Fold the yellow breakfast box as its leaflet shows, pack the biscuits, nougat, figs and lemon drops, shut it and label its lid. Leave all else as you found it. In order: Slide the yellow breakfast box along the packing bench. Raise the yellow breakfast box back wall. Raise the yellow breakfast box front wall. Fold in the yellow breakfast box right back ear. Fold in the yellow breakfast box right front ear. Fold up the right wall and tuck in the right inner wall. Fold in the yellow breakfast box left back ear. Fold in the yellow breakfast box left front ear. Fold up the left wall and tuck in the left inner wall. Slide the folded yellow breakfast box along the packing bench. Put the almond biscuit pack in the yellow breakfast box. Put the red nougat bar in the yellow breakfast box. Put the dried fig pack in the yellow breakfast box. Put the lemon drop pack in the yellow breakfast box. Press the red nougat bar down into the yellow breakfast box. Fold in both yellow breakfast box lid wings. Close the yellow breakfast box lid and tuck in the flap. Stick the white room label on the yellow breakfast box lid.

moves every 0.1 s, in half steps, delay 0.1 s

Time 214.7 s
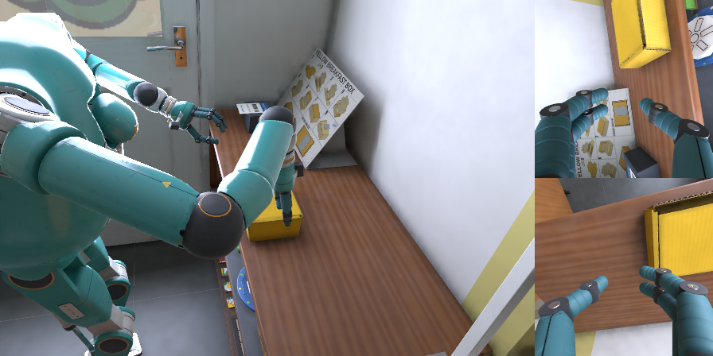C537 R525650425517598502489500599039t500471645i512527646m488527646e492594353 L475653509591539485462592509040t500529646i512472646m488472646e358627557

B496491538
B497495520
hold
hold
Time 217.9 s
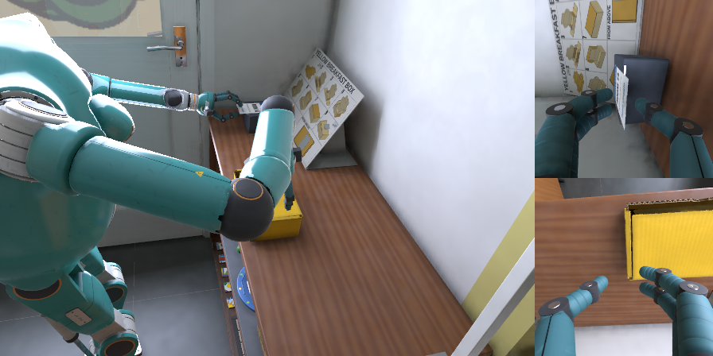C537 R525650436517598504477500597039t500471645i512527646m488527646e501594360 L488669580595521524480598495027t500522646i512478646m488478646e364637543

Lt500493498i500505499m500506499
L500500500t500503501i500499501m500499501
hold
Lt500499501i500502501m500502501
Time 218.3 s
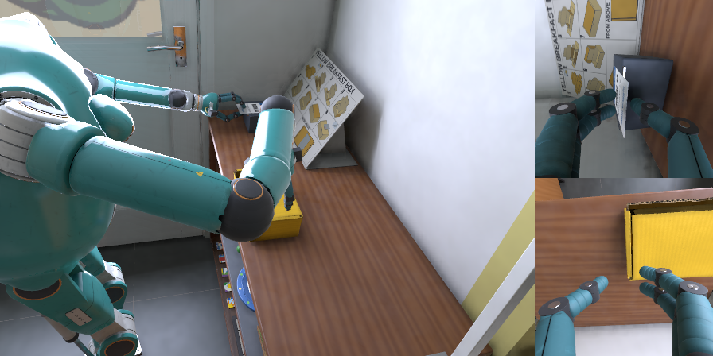C537 R525650436517598504477500597039t500471645i512527646m488527646e501594360 L491670581595521524480598495017t500517644i512482646m488483646e367637543

Lt500497501i500504501m500504501
hold
Lt500496500i500505500m500505500
Lt500495500i500506500m500506500
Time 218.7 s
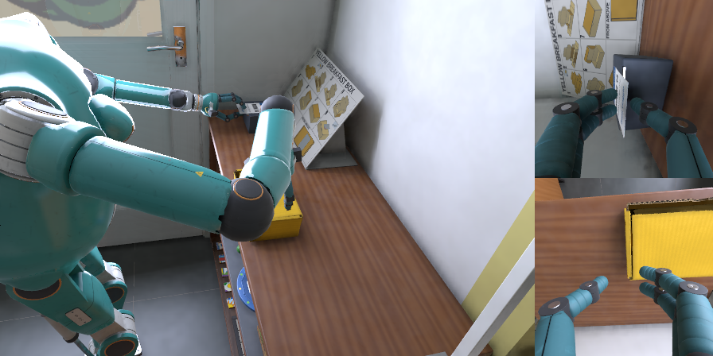C537 R525650436517598504477500597039t500471645i512527646m488527646e501594360 L491670581595521524480598495015t500516645i512484647m488484647e367637543

Lt500495500i500506500m500506500
Lt500495500i500506500m500506500
Lt500495500i500506499m500506499
Lt500495500i500506499m500505499
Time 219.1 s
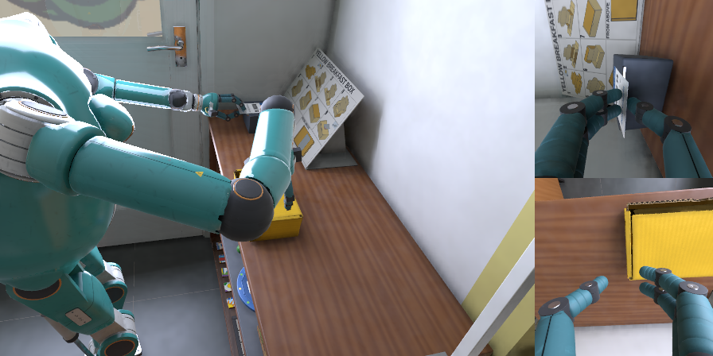C537 R525650436517598504477500597039t500471645i512527646m488527646e501594360 L491670581595521524480598495003t500511645i512490647m488491647e367637543

Lt500499500i500502499m500502499
Lt500495497i500505497m500506497
Lt500489494i500510495m500510495
L498500499t500485492i500513494m500513494
